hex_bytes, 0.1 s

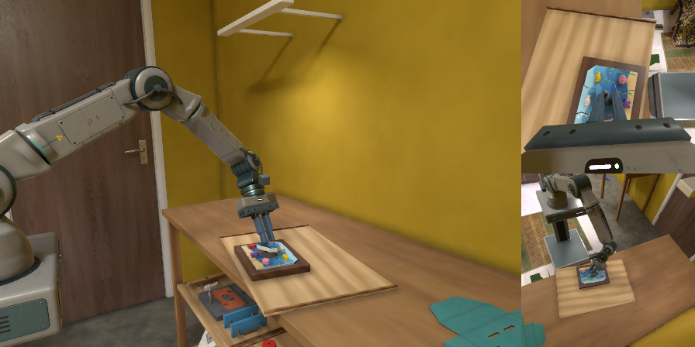R 7 345 940, 26 88 -41, -84 0 -54, 13. Camera 423, -1 17 99, 100 4 0

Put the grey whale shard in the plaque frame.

7AA7F98147AF7FA88FFFC
